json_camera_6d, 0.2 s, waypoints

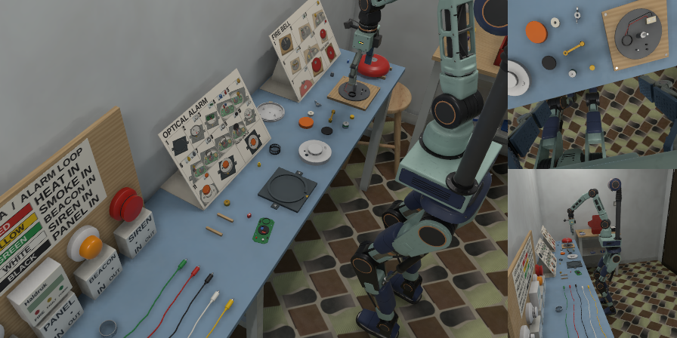R 389 -350 1787, 1 70 71, 52 -61 60, 138. Base. Camera 2046, -1 -70 -71
{"arm": {"position": [0.389, -0.350, 1.787], "rotation": [-0.856, -0.361, 0.371, 0.518, -0.614, 0.596], "gripper": 0.138}, "base": [0.000, 0.000, 0.000]}

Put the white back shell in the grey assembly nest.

{"arm": {"position": [0.329, -0.328, 1.796], "rotation": [-0.919, -0.278, 0.279, 0.393, -0.656, 0.644], "gripper": 0.138}, "base": [0.000, 0.000, 0.000]}
